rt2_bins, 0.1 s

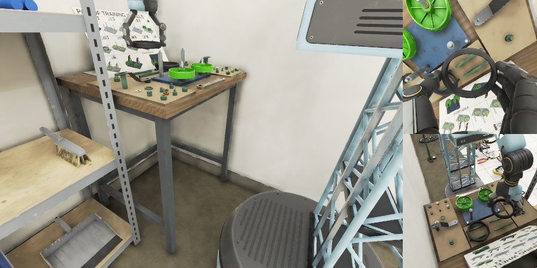R 792 -103 952, 1 0 -100, 66 76 0, 120, tips 0 -74 176, 30 63 178, 0 70 178, -30 63 178. Base. Camera 146 586 1012, 40 -78 -49, -88 -48 3

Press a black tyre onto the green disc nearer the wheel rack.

0 115 129 128 128 128 128 79 128 128 128 128 128 128 128 128 128 128 128 128 128 128 128
